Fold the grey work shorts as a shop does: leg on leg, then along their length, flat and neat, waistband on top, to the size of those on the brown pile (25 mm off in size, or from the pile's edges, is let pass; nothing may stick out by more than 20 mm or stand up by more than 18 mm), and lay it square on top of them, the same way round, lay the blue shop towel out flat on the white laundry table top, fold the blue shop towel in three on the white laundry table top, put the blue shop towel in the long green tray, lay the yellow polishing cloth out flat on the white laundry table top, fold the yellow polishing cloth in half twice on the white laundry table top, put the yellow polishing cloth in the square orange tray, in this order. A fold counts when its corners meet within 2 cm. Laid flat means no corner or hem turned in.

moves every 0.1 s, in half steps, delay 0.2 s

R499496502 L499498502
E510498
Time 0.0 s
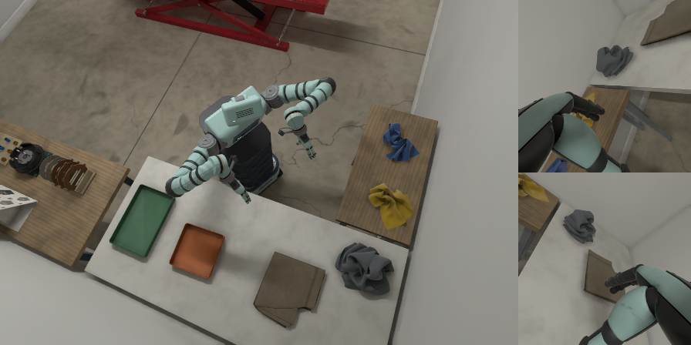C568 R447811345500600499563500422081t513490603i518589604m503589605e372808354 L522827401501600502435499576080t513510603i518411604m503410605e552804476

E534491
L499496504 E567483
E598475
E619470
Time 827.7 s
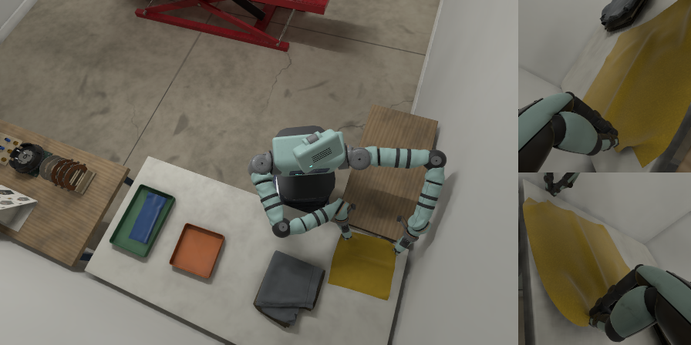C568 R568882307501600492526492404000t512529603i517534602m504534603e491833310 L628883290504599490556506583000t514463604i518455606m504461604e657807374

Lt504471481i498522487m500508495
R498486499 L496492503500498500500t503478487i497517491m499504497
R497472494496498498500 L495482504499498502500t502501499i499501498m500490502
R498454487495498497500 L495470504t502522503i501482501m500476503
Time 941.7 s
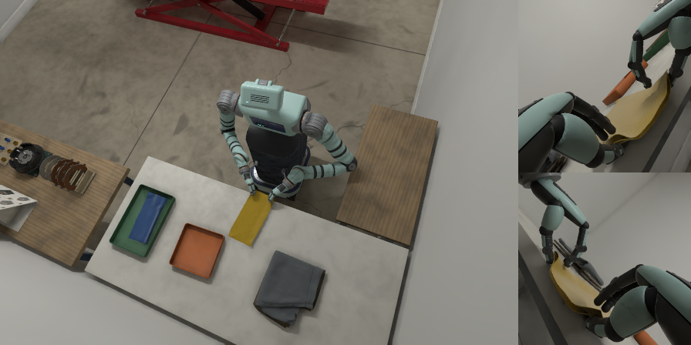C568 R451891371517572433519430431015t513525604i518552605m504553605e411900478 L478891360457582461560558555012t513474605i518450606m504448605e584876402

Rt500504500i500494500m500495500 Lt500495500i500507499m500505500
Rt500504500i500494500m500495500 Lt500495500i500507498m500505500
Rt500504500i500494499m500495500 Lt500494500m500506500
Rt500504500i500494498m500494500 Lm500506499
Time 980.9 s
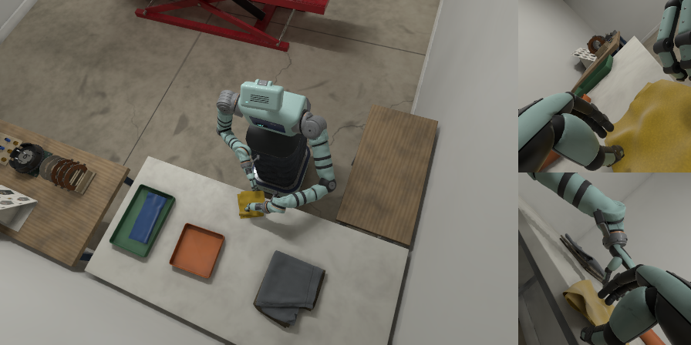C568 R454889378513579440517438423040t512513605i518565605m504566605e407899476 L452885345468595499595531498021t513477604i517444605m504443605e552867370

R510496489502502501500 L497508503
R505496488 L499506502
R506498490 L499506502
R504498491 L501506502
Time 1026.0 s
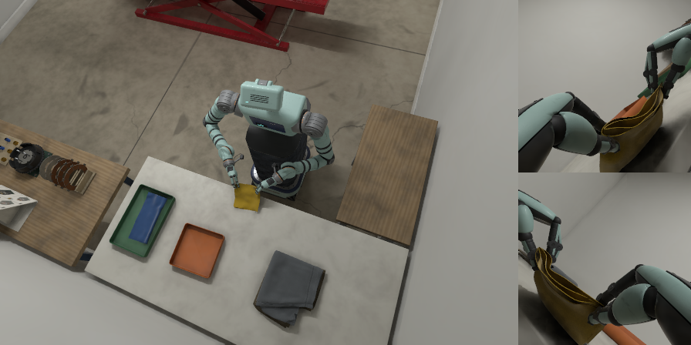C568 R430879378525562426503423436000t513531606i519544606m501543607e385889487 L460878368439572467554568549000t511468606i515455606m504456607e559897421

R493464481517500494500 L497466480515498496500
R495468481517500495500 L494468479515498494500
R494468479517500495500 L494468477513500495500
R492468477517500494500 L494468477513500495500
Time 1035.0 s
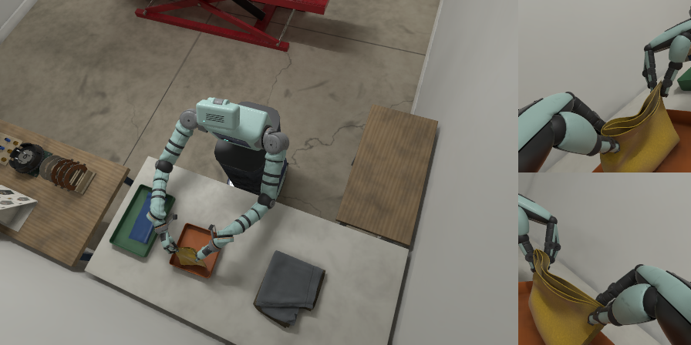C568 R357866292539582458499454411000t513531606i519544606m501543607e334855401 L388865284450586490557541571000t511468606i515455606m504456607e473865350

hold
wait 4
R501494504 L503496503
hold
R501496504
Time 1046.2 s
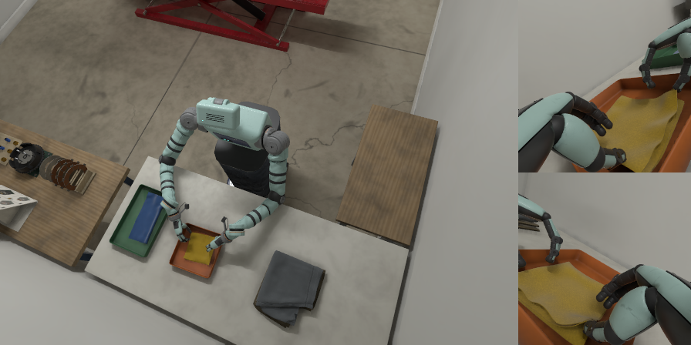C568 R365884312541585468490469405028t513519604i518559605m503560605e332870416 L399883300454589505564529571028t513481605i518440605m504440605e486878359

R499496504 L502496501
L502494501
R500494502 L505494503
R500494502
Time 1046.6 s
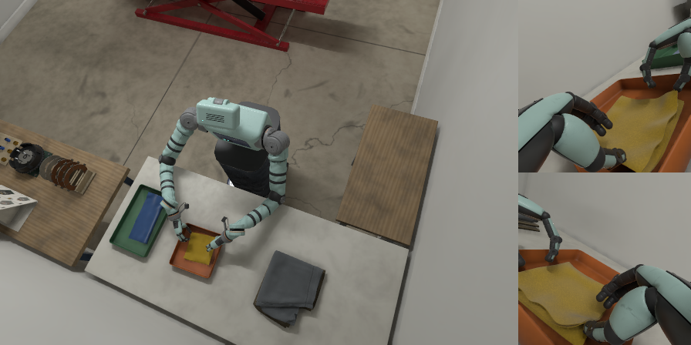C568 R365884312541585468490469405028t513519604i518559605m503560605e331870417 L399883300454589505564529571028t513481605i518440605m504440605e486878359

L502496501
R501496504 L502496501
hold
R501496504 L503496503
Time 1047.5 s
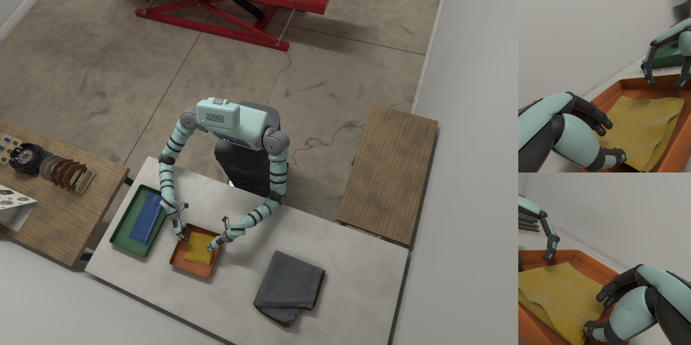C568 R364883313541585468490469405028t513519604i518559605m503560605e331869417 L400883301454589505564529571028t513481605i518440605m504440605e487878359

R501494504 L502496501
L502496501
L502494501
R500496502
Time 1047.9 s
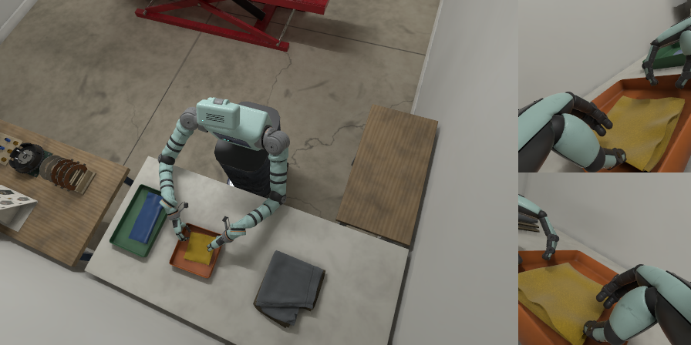C568 R364883313541585468490469405028t513519604i518559605m503560605e330869417 L400882301454589505564529571028t513481605i518440605m504440605e487878359

R499494502
L503496503
hold
R501496504 L503496503
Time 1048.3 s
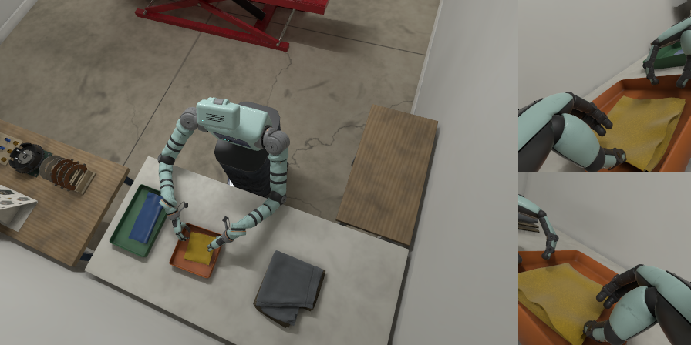C568 R364883313541585468490469405028t513519604i518559605m503560605e330869417 L401882301454589505564529571028t513481605i518440605m504440605e487878358

L501494504
R499496504
L502494501
R500494502
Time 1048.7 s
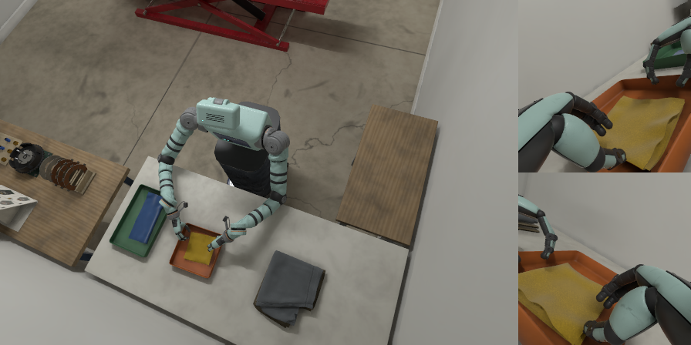C568 R364882314541585468490469405028t513519604i518559605m503560605e330869418 L401882301454589505564529571028t513481605i518440605m504440605e488878359

L503496503
R501494504 L503496503
L502494501
L502494501
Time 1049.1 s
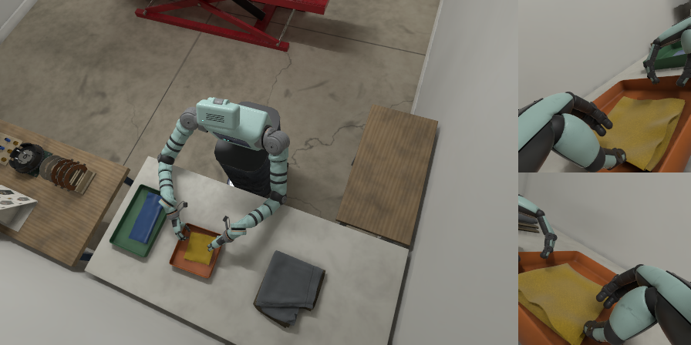C568 R364882314541585468490469405028t513519604i518559605m503560605e330869418 L401881301454589505564529571028t513481605i518440605m504440605e488878359

R499496502
L502496501
R499496502
R499496504 L502496500
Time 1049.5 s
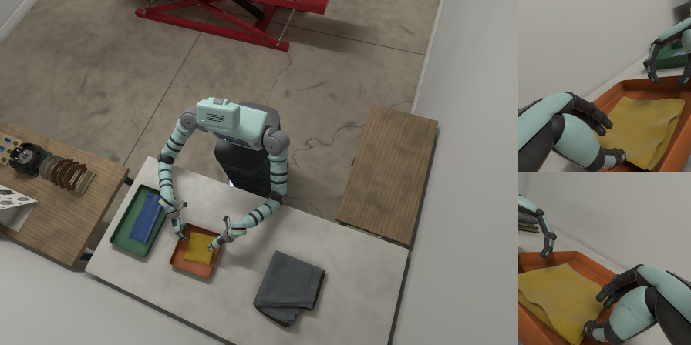C568 R364882314541585468490469405028t513519604i518559605m503560605e330869418 L401881301454589505564529571028t513481605i518440605m504440605e488878358

R499496504
L502494501
R500494502 L503494503
L503494503
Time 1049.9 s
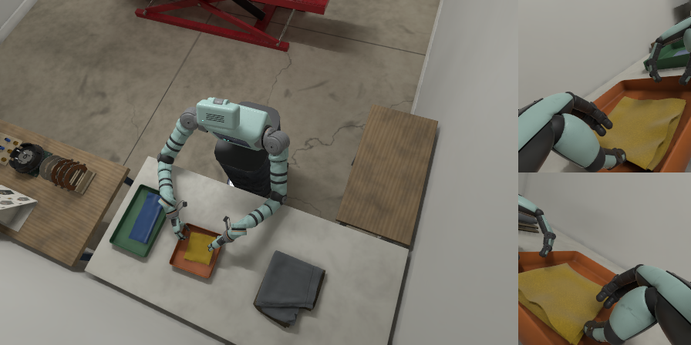C568 R363882314541585468490469405028t513519604i518559605m503560605e329869418 L402881301454589505564529571028t513481605i518440605m504440605e488877358

R501494504 L503494503
hold
L504496501
R500496502
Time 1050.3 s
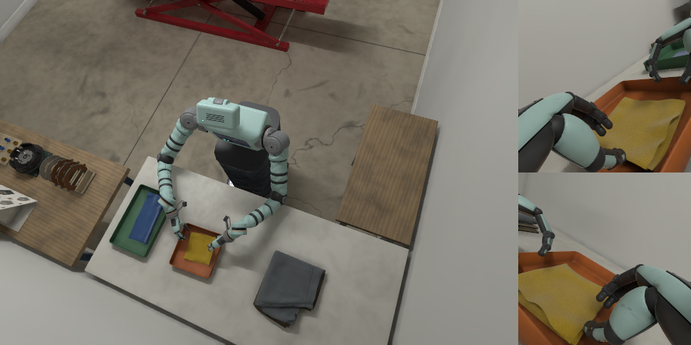C568 R363881315541585468490469405028t513519604i518559605m503560605e329869418 L402880301454589505564529571028t513481605i518440605m504440605e489877358

hold
hold
L502496501
R501494504
L502496501
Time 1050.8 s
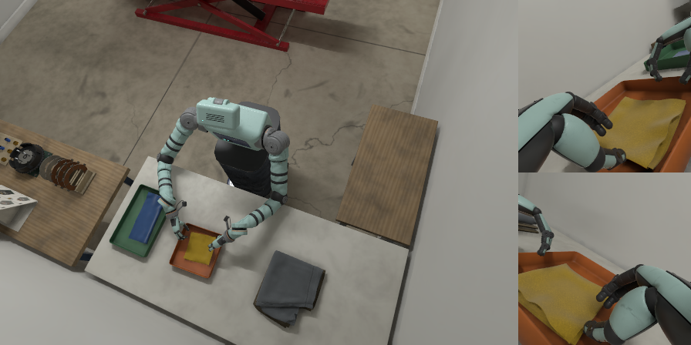C568 R363881315541585468490469405028t513519604i518559605m503560605e329869418 L402880301454589505564529571028t513481605i518440605m504440605e489877358

R499496502 L502494501
R499496502
R500494502 L501494504
L503494503
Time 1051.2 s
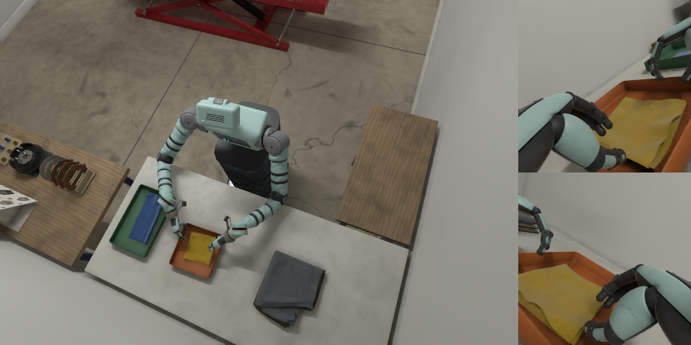C568 R362881315541585468490469405028t513519604i518559605m503560605e329868419 L403880301454589505564529571028t513481605i518440605m504440605e489877358

hold
R501494504 L503494503
hold
R499494504 L502496501
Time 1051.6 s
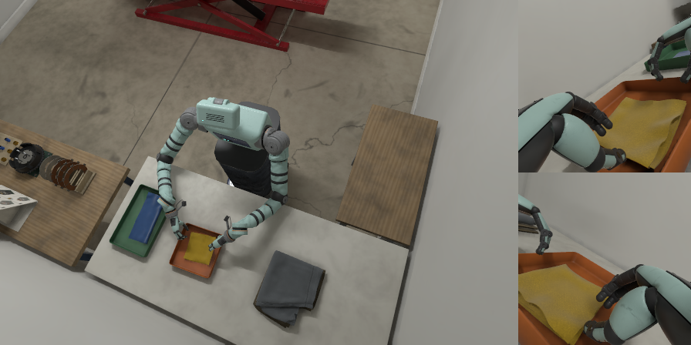C568 R362880315541585468490469405028t513519604i518559605m503560605e328868419 L403879301454589505564529571028t513481605i518440605m504440605e489877358

R499494504
hold
L500494502
R499496504
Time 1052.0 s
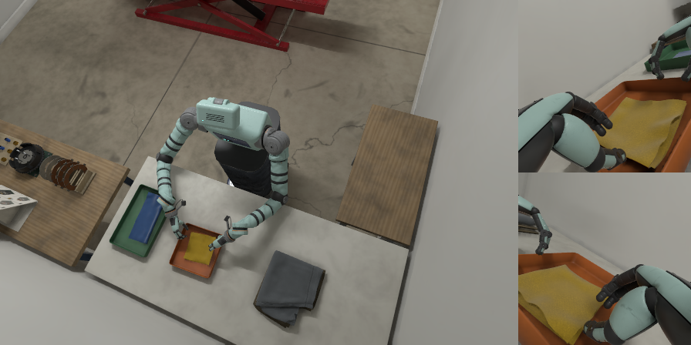C568 R362880315541585468490469405028t513519604i518559605m503560605e328868419 L403879301454589505564529571028t513481605i518440605m504440605e490877358

L503496503
L503496503
R500496502
L502496501
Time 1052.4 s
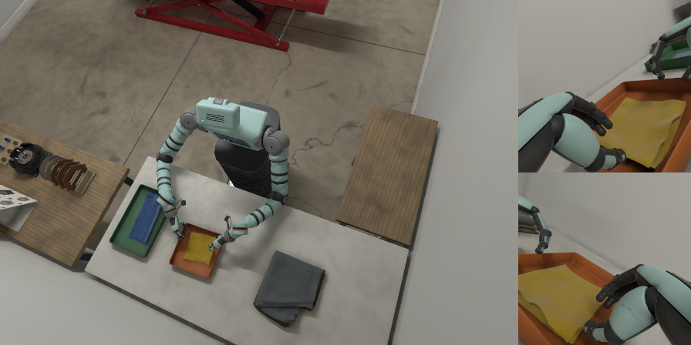C568 R362880316541585468490469405028t513519604i518559605m503560605e328868419 L403879301454589505564529571028t513481605i518440605m504440605e490877358

R500494502 L502494501
hold
R500494502 L502496501
R499494502 L502496501
L502496501
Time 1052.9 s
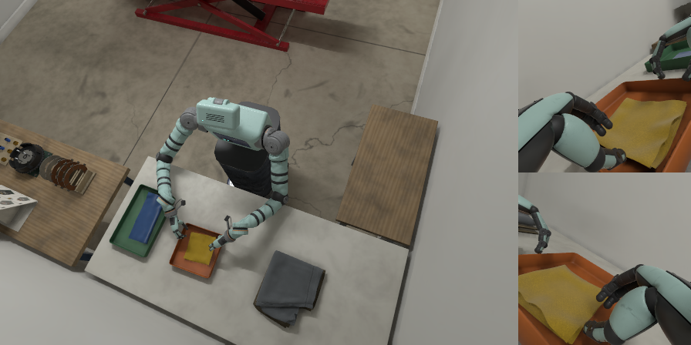C568 R362879316541585468490469405028t513519604i518559605m503560605e328868419 L404878301454589505564529571028t513481605i518440605m504440605e490877358

L502494501
hold
R500496502 L502494501
hold
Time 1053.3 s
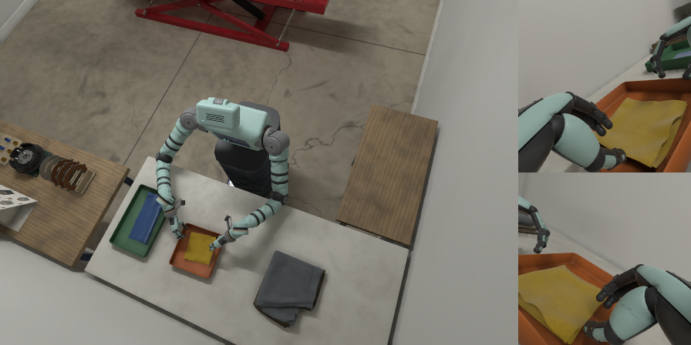C568 R361879316541585468490469405028t513519604i518559605m503560605e327868419 L404878301454589505564529571028t513481605i518440605m504440605e490877358

R499494502 L502494501
L504494501
R501494504
R501494504 L503496503
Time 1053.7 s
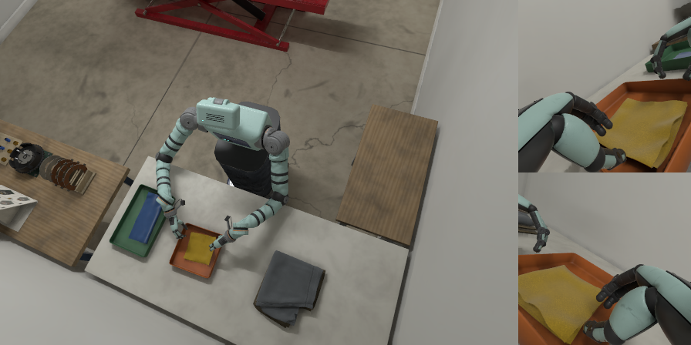C568 R361879316541585468490469405028t513519604i518559605m503560605e327867419 L404878300454589505564529571028t513481605i518440605m504440605e490877357

R499494502
R499494502 L503496503
R501494504 L503494503
R501494504
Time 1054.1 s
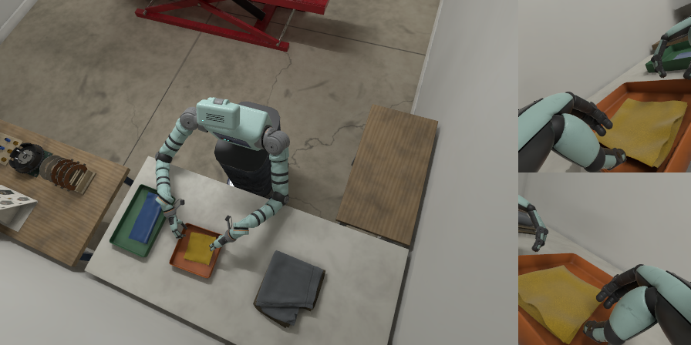C568 R361878316541585468490469405028t513519604i518559605m503560605e327867420 L405877301454589505564529571028t513481605i518440605m504440605e491877357

L502494501
R500494502
hold
hold
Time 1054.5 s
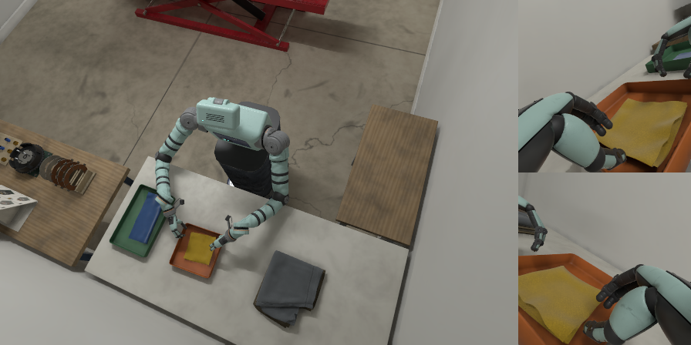C568 R360878316541585468490469405028t513519604i518559605m503560605e327867420 L405877301454589505564529571028t513481605i518440605m504440605e491876357

R499496504
L503494503
R499494502
L500494502
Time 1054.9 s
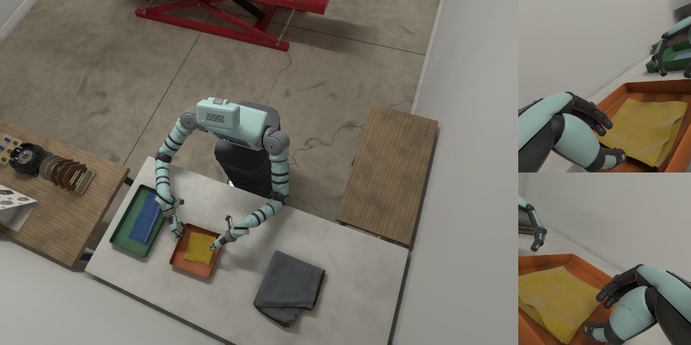C568 R360878317541585468490469405028t513519604i518559605m503560605e326867420 L405877301454589505564529571028t513481605i518440605m504440605e491876357

R500494502
L502496501
hold
R501496504 L502494501
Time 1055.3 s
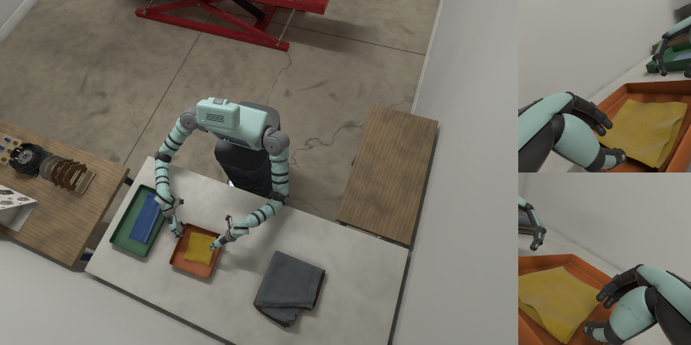C568 R360877317541585468490469405028t513519604i518559605m503560605e326866420 L405876301454589505564529571028t513481605i518440605m504440605e491876357

R501494504 L502494501
R501494504 L502494501
L502494501
R500494502
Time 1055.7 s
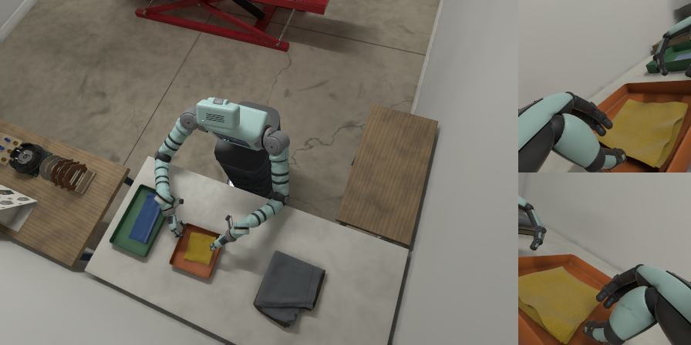C568 R360877317541585468490469405028t513519604i518559605m503560605e326866420 L406876301454589505564529571028t513481605i518440605m504440605e491876357

L502494501
hold
R501496504
hold
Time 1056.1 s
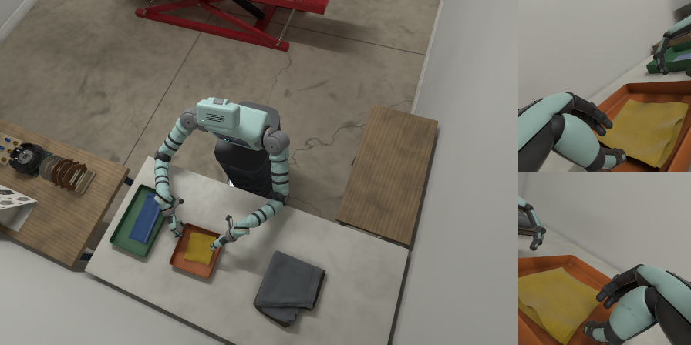C568 R360876317541585468490469405028t513519604i518559605m503560605e326866420 L406876300454589505564529571028t513481605i518440605m504440605e492876357

R500494502 L500494502
hold
L502494501
R501494504 L502494501
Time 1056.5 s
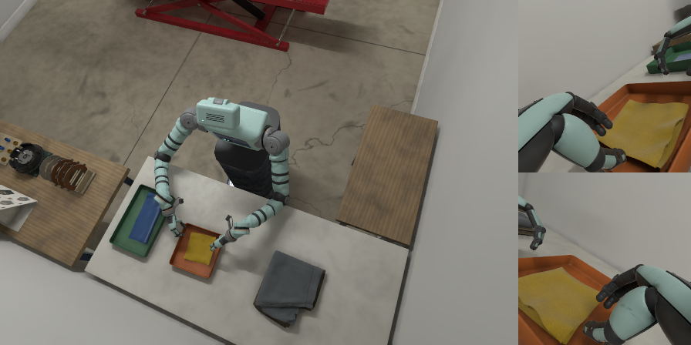C568 R360876317541585468490469405028t513519604i518559605m503560605e326866420 L406875300454589505564529571028t513481605i518440605m504440605e492876357

R499494504 L502494501
hold
R500496502 L502496501
R502496500 L502496501
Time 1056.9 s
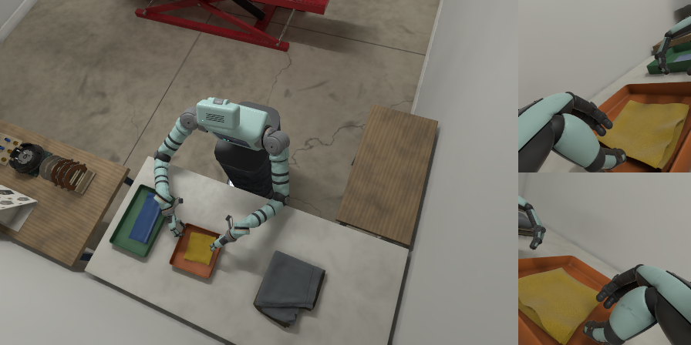C568 R360875317541585468490469405028t513519604i518559605m503560605e325866420 L406875300454589505564529571028t513481605i518440605m504440605e492875356

R500494500 L502494501
R500494502 L503494503
R501494504 L503494503
R501494504 L505494503
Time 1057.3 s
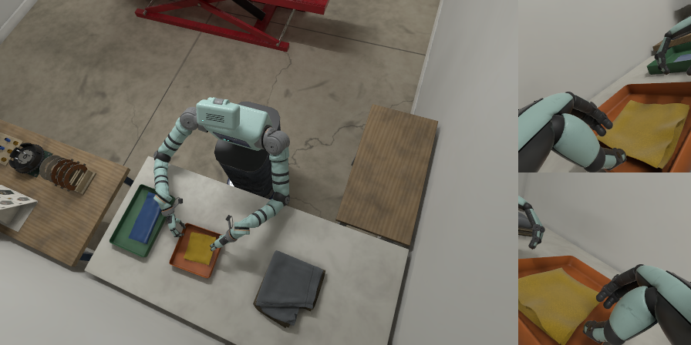C568 R359875317541585468490469405028t513519604i518559605m503560605e325866420 L406874300454589505564529571028t513481605i518440605m504440605e492875356

hold
R500494502
hold
R501494504 L502496500
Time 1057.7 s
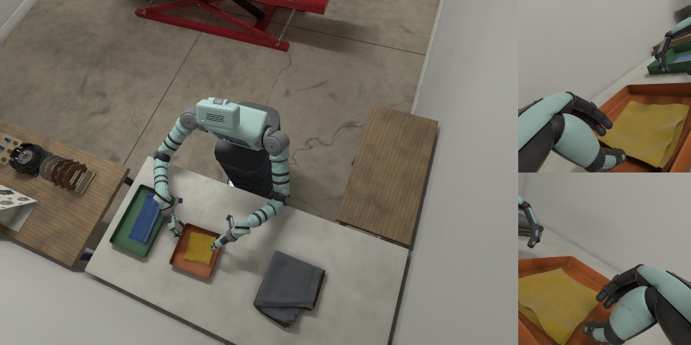C568 R359875317541585468490469405028t513519604i518559605m503560605e325865420 L407874301454589505564529571028t513481605i518440605m504440605e493875356

hold
R500496502 L500496502
hold
hold
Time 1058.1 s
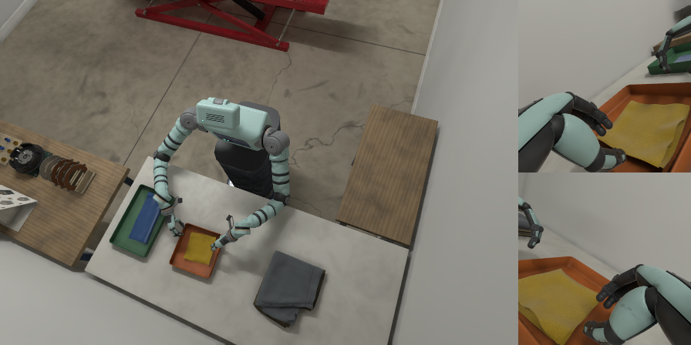C568 R359874318541585468490469405028t513519604i518559605m503560605e325865420 L407874300454589505564529571028t513481605i518440605m504440605e493875356

R500496502 L502494501
hold
R499496502
R499494502 L503496503
hold
R500494502 L500494502
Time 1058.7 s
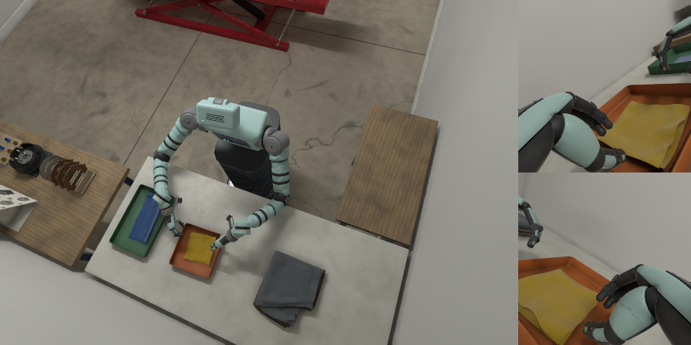C568 R359874318541585468490469405028t513519604i518559605m503560605e325865420 L407873300454589505564529571028t513481605i518440605m504440605e493875356

hold
L502494501
R501496504
R501494504 L502494501
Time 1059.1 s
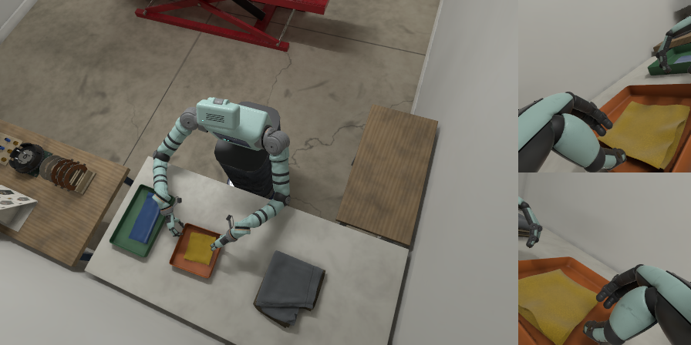C568 R359874318541585468490469405028t513519604i518559605m503560605e324865420 L407873300454589505564529571028t513481605i518440605m504440605e493875356

hold
R501494504 L502494501
hold
R501494504 L501494504
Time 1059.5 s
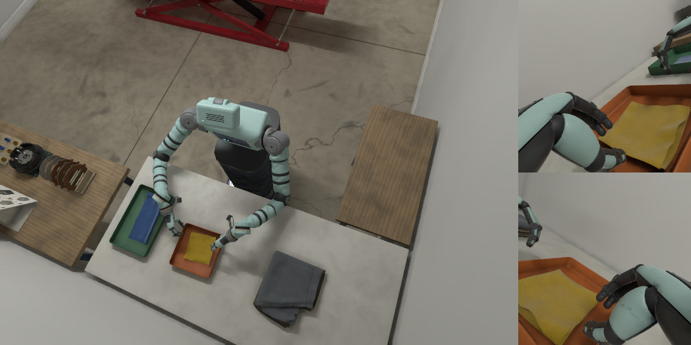C568 R358873318541585468490469405028t513519604i518559605m503560605e324865421 L407873300454589505564529571028t513481605i518440605m504440605e493875356

hold
L502496501
R500496502
R500494500 L502494501
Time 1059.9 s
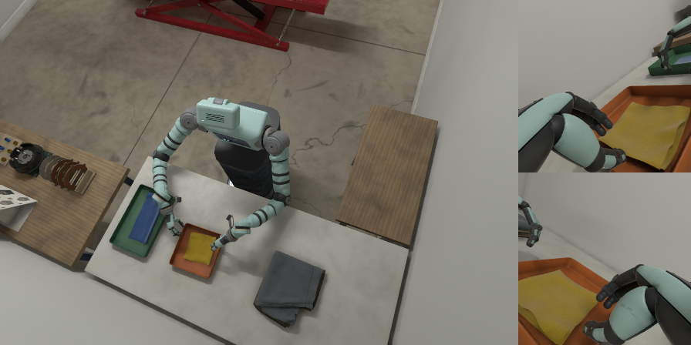C568 R358873318541585468490469405028t513519604i518559605m503560605e324864421 L408872300454589505564529571028t513481605i518440605m504440605e493874356

hold
R500496502
L500498502
hold
